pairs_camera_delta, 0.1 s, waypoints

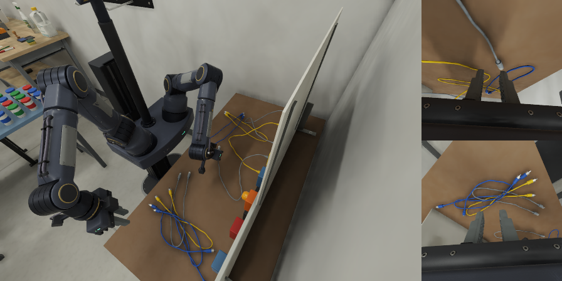R -273 242 598, 33 52 79, -40 -68 61, 25. L 30 60 980, 35 6 94, -88 -31 35, 25. Base. Camera 1652, -6 -65 -76

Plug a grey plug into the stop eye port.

R: position x=+0 y=+0 z=+0 rotation rx=+0.0 ry=+0.6 rz=+0.5 | L: position x=+3 y=-11 z=+6 rotation rx=-0.2 ry=-3.0 rz=-3.2 | base forward=+0 left=+0 turn_left=+0.0
